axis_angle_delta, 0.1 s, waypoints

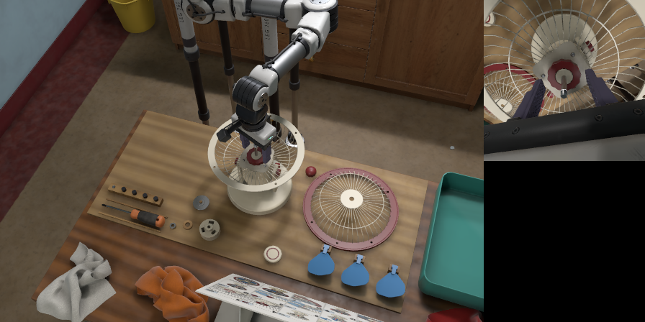R 617 294 191, 0 0 -100, -39 -92 0, 63. Base. Camera 1325 622 1297, -50 -26 -83, -35 93 -8

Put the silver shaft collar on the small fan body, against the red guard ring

position: 0.4 -0.4 2.9; rotation: 0.77 0.14 -0.62 0.1
base: 0.0 -0.1 0.0
